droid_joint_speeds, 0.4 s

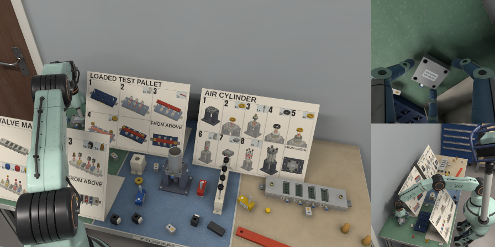R joints -27 63 49 -4 63 102, 585 311 24, -1 -1 -100, 29 -96 1, 86, tips 0 -51 147, 44 25 146, -44 26 147. Torso joints 283. Base. Camera -355 -417 979, 72 18 -67, 25 -97 0

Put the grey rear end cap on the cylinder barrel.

[0.00, 0.00, 0.00, 0.00, 0.00, 0.00, 0.47, 0.000, 0.014, 0.000, -0.014, -0.009, -0.001, 0.011, -0.005, 0.000, 0.000, 0.000, 0.000, 0.000]
